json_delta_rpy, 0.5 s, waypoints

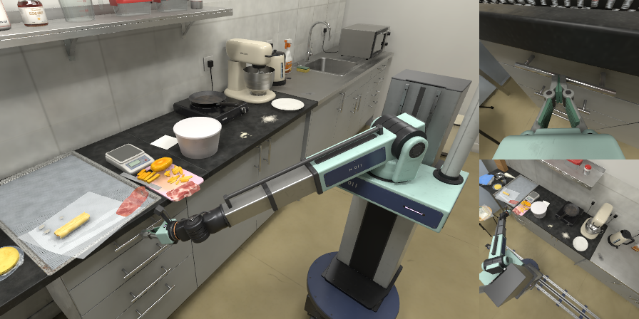R 728 -549 45, 42 -82 -38, -89 -46 0, 0. Base. Camera 1038 219 834, -61 -58 -53, -69 73 0

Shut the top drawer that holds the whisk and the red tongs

{"arm": {"position": {"x": -2.5, "y": 32.9, "z": -0.2}, "rotation": {"roll": -0.1, "pitch": 0.0, "yaw": -0.1}}}
